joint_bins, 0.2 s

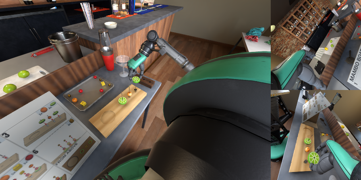R joints 10 60 8 102 97 -97 -58, 383 -356 139, -7 1 -100, 26 97 -1, 26, tips 16 19 124, 15 74 126, 6 45 62, -10 42 56, -22 41 51. L joints 84 121 -39 123 115 -67 -7, 320 422 454, 35 10 -93, -91 28 -31, 96, tips 15 12 123, 21 -106 124, 4 -106 125, -13 -107 122, -28 -104 102. Torso joints 332. Base. Head -43 46. Camera 79 -55 508, 48 -47 -74, -68 -73 3

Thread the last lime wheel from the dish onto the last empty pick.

123 125 127 126 123 133 122 29 128 128 128 128 128 128 128 128 128 128 128 128 128 128 128 128 128 128 128 128 128 128 255 128 128 128 128 128 128 128 128 128 128 128 128 128 128 128 128 128 128 128 128 128
